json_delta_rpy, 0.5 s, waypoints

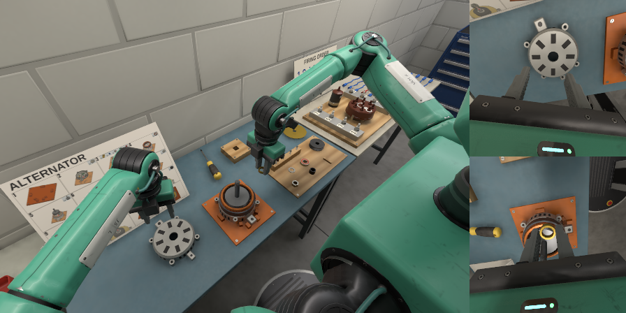R 441 21 176, -1 -1 -100, -100 -8 1, 25. L 485 357 148, -1 1 -100, -33 -94 0, 56. Base. Camera 112 369 700, 57 -41 -71, -58 -82 1

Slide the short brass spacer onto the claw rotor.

{"right": {"position": {"x": 17.2, "y": 85.9, "z": -4.3}, "rotation": {"roll": 0.3, "pitch": -0.3, "yaw": 0.0}, "grip": 0.00}, "left": {"position": {"x": -0.1, "y": 0.1, "z": 0.2}}, "base": {"forward": 0.0, "left": -0.1, "turn_left": 0.0}}
